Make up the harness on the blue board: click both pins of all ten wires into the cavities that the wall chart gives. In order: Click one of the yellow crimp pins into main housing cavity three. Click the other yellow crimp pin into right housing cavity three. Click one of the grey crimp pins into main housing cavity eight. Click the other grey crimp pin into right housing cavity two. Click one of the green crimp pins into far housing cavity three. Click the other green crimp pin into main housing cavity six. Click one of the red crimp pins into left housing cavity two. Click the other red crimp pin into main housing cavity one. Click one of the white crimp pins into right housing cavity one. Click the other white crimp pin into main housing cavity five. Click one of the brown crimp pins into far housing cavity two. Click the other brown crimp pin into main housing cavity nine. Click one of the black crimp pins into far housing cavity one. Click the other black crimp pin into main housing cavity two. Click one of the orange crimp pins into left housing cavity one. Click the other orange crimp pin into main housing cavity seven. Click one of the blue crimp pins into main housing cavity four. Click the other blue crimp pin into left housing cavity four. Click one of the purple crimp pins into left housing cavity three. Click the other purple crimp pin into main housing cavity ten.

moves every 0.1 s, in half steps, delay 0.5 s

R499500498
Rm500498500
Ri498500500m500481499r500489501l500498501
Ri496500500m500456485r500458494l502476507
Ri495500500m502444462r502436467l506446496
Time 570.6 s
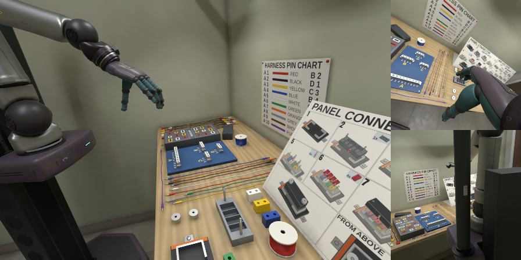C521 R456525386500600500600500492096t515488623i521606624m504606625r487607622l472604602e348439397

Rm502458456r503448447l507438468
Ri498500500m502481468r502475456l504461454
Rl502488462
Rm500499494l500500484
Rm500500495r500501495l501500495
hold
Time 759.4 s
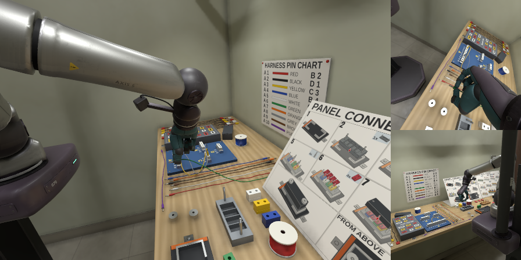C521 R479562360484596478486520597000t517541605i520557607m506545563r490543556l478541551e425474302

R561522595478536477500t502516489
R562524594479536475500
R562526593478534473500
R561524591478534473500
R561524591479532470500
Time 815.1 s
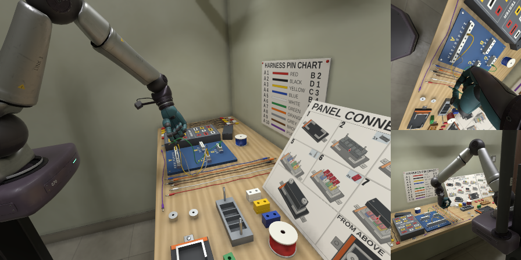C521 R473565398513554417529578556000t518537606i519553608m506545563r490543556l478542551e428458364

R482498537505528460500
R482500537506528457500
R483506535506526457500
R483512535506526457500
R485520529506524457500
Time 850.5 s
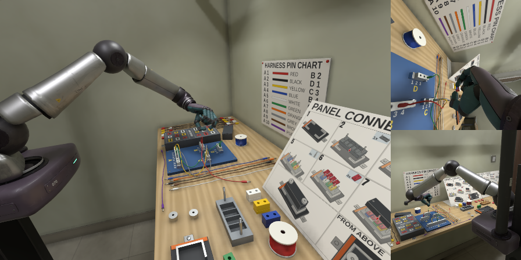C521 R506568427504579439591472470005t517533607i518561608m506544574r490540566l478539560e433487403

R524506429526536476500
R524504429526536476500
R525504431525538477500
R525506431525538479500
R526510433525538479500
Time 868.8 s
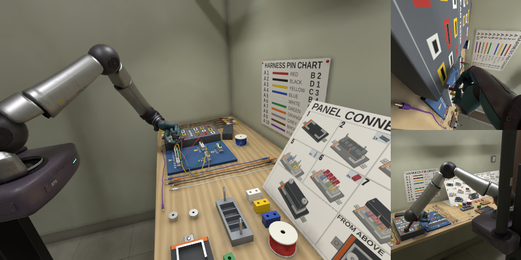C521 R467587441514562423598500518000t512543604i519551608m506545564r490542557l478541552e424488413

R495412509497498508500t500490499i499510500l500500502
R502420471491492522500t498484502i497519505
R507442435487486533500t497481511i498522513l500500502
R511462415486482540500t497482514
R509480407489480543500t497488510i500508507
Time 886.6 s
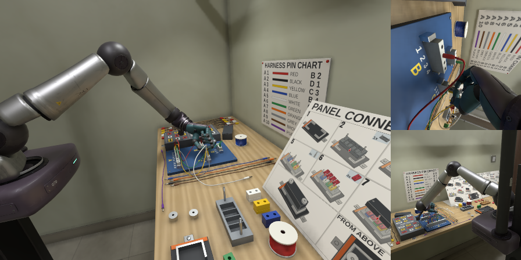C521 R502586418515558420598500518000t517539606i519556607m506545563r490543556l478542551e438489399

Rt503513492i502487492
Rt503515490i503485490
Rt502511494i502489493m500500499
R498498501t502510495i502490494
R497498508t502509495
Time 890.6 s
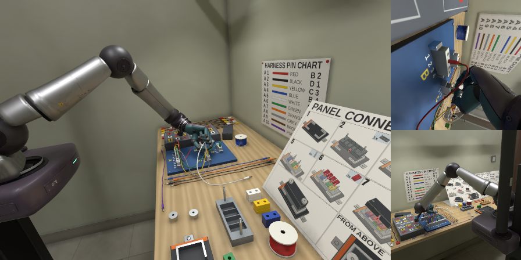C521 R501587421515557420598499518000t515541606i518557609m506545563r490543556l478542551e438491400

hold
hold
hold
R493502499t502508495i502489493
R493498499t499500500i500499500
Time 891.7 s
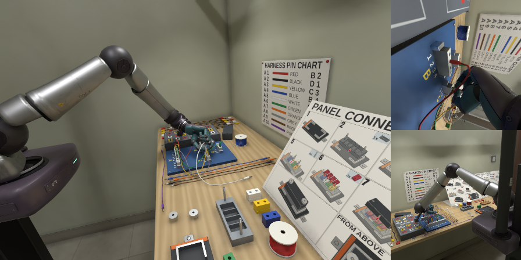C521 R500588421515558420598499518000t516542606i518558610m506545563r490543556l478542551e438492401

Ri500498500m500500505r500500506
Rt501505500i501494499m500499505r500499506l501499505
Rt501505500l500500503
R498500496i501495500
Ri500495500
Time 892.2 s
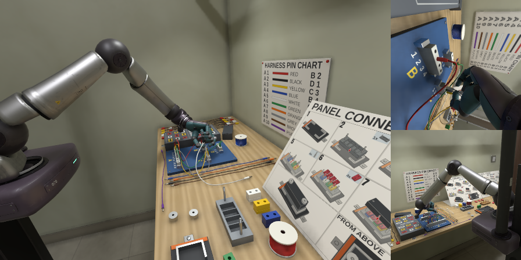C521 R502584420515561422598500518005t516534606i518562608m506544568r490541560l478540554e438487397

Ri500495500
Rt500501500i501495499
Rt500502500i501495499
Rt500503500i501495499
Rt500504500
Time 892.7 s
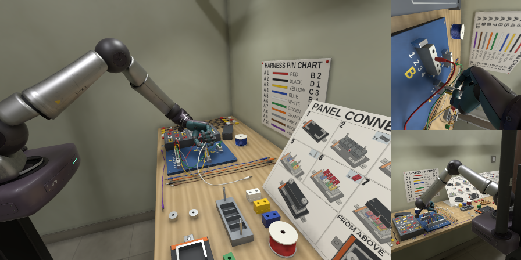C521 R502583420515561422598500518000t518537606i519556608m506543574r490540566l479539560e438487397

Rt500502500i500499499
Rt501507496i501493495m500500499r500500499l500500499
Rt502513491i503487490m500500497r500500497l501500497
Rt502516490i503484489
R497500499t501511494i502490493m500500497r500500497l501501497
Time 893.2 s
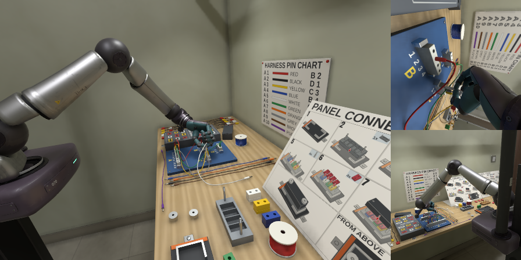C521 R502583420515561422598500518000t518538607i519551608m507543574r490540566l479539560e438487397

R497500499t501507496i501493496m500500497r500500497l501501497
R497506499m500500497
R496512497t501509495i501492495m500500497r500500497l500500498
R495518498m500500497r500500497l500500498
R492524497501500502500t501506497i500495497m500500497
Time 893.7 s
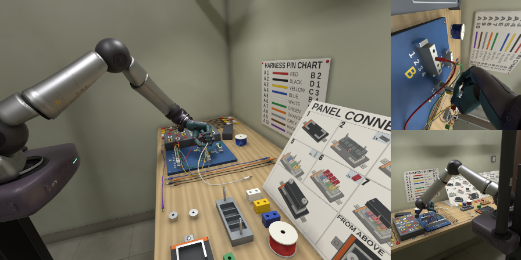C521 R502584420515561422598500518000t518541605i520549606m507543571r490540564l479539558e438487397

R492528497t501503499i500497499m500501499r500502499l500501499
R491528495t502504499i501496499m500501502r500501501l500500501
R491526495i501495498l500500502
R488522494t504506498m500500502r500500502
R489520496i500493496
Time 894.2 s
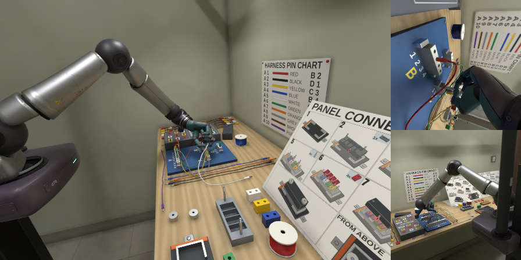C521 R502584420515561422598499518000t517540605i520549606m507543567r490540560l479540554e438488397

R491520500t505506499i500492496
R494520501i500491495
R497518499
R499518498t506507499i502490495r499500499e508514498
R498518496
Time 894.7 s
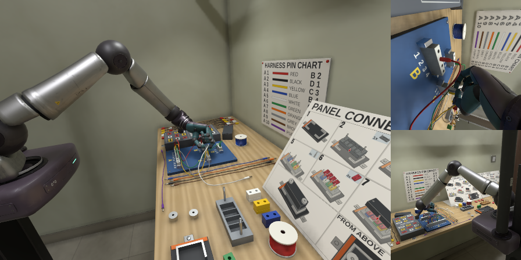C521 R502586420515562423598499518000t513541603i521551607m507544568r490541560l479540555e439488398

R498518496t507508498i502489494m500500499l500500499
hold
Rt507510497i502489493r500501499
hold
Rt507511496i502488492m500500499l501501499
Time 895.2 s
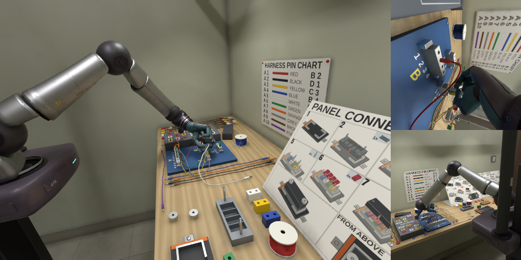C521 R502586420514562423598499518000t512541603i519551607m507544568r490541560l478540555e439489398

hold
Rt507511495i502487491m500500498r500500499
hold
Rt508512494i503486490r500500498l500500499
hold
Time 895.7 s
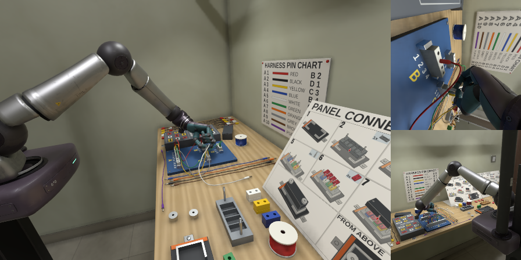C521 R503586420515562423598499518000t512541603i520550607m507544567r490542559l478540554e440489397

Rt508514494i503485490m500501499l500500499
hold
Rt508515493i503484489r500501499
hold
Rt509515491m500500499r500501499l500501499
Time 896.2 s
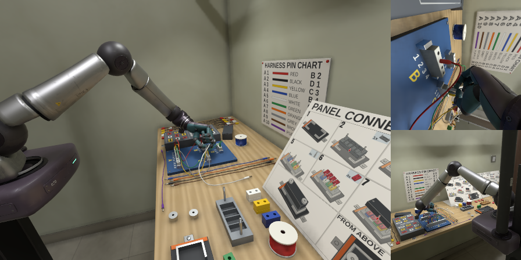C521 R503586420515562423598499518000t511542603i520550607m507544565r490542558l478541553e440489397

hold
hold
hold
hold
hold
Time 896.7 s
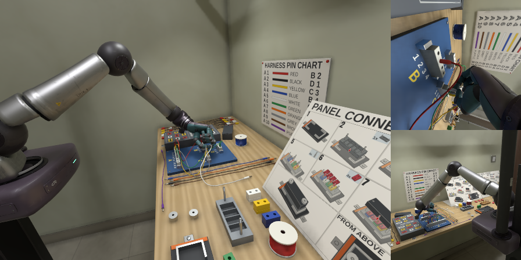C521 R503586420515562423598499518000t511543604i520549606m507545564r490543557l478541552e440490397

hold
hold
hold
hold
hold
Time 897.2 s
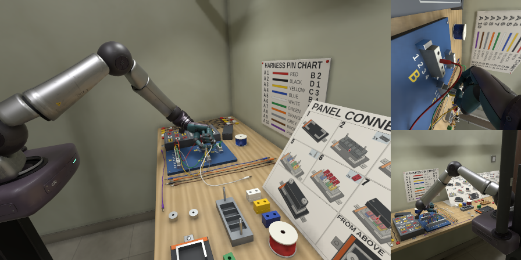C521 R503586420515562423598499518000t511543604i520549606m507545563r490543556l478542551e440490397

hold
hold
hold
hold
hold
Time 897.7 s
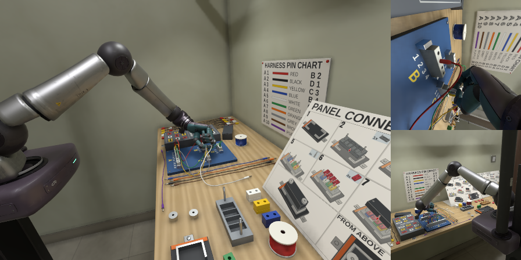C521 R503586420515562423598499518000t511543604i520549606m507545563r490543556l478542551e440490397

hold
hold
hold
hold
hold
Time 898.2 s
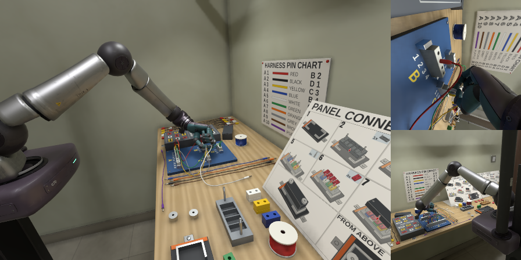C521 R503586420515562423598499518000t512543604i520549606m507545563r490543556l478542551e440490397

hold
hold
hold
hold
hold
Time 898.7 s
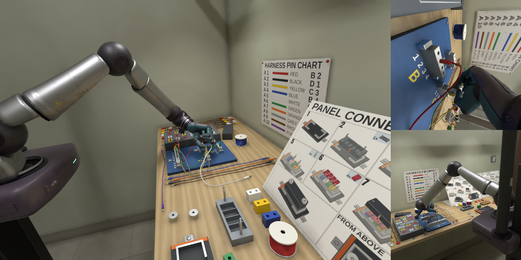C521 R503586420515562423598499518000t512543604i520549606m507545563r490543556l478542551e440490397

R488516497
R485518496
R487518500
R491518500
R493518499
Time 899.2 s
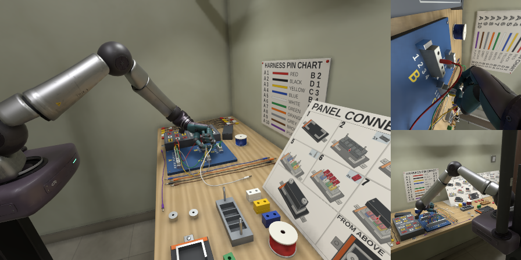C521 R503586420515562423598499518000t512543604i520549606m507545563r490543556l478542551e440490397

R491518495
hold
hold
hold
hold
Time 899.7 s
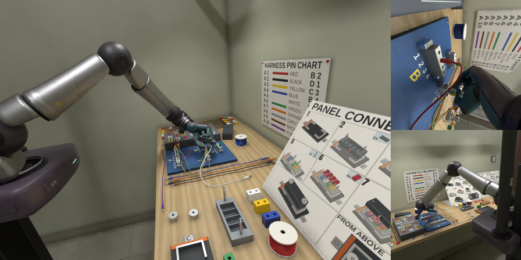C521 R503586420514562423598499518000t511543604i520549606m507545563r490543556l478542551e440490397

hold
hold
hold
hold
hold
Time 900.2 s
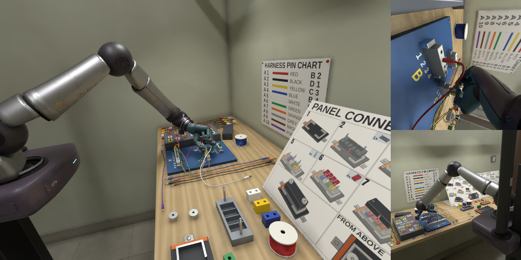C521 R503587420514562423598499518000t512543604i520549606m507545563r490543556l478542551e440490397

R490500498
R490492498i503485489
R490488502t507509495i502491493m500499502r500499501l501499501
R490486507t505498500i500503499m500499507r500498506l501499503
R491478518t503491503i498511501r500499506l501498504
R490466527t504489503i498512501r500499504l501498507
R492436535t504490502i498510500m499500505r500500502
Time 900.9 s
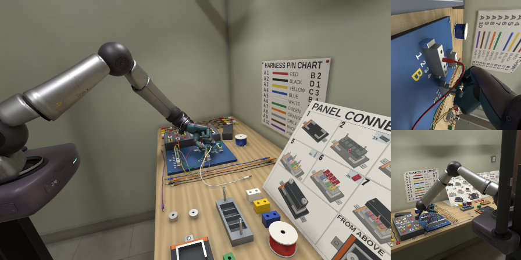C521 R503587420514562423598500518000t512543604i520549606m507545563r490543556l478542551e440490397

R497408535504502498500t502496500i499506498m499500502r500500502
R509400518513512498500i499504497m500500502r500500502e489456477
R513424490520524504500i500500499m500500502r500500502l500500501e504466463
R524452462526534503500i500498500
R530466451528540502500i500497501r500499501
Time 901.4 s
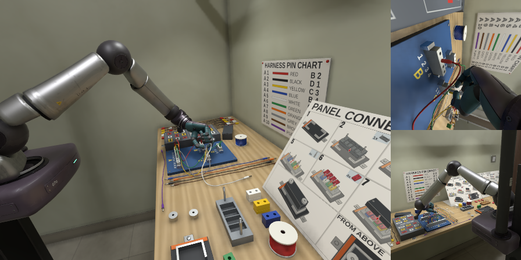C521 R500585422513561422598501518002t516534607i518560609m507544570r490541562l479539557e438488398

R532478447527542501500r500499501
R533488444526542499500
R534496442527542496500
R533502440526542494500
R533504440524542491500
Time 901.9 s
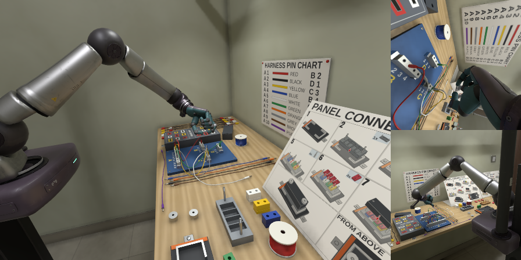C521 R503570422503569428600500505006t518532606i518563607m506543574r490541565l479539560e437481393

R533506440523542489500e522510463
R532506441523542487500e520508464
R532506441522542485500e520510464
R533504443520542482500
R533506443519542480500
